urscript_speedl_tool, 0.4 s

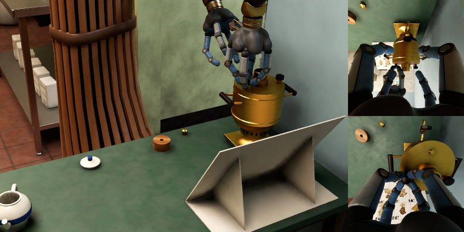R 246 640 1406, 0 100 1, 93 0 -36, 21, tips 0 -20 178, 20 -1 179, 2 21 178, -21 1 179. L 221 640 1619, 29 68 -67, 45 53 72, 95, tips 0 57 179, 57 0 178, 0 -57 179, -57 0 179. Base. Camera 908, 1 48 88, 100 -3 0

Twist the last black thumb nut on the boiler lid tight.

speedl(in_tool([0.001, 0.001, 0.000, 0.00, 0.00, 0.00]), a=5) # right
rq_move(220) # right
set_thumb([0.000, -0.050, 0.024]) # right
set_index([0.076, -0.010, 0.042]) # right
set_middle([0.009, 0.074, 0.041]) # right
set_ring([-0.077, 0.006, 0.042]) # right
speedl(in_tool([0.000, 0.000, 0.000, 0.00, 0.00, 0.00]), a=5) # left
rq_move(131) # left
set_thumb([0.000, 0.000, 0.000]) # left
set_index([0.000, 0.000, 0.000]) # left
set_middle([0.000, 0.000, 0.000]) # left
set_ring([0.000, 0.000, 0.000]) # left
set_base([0.000, 0.000, 0.000])
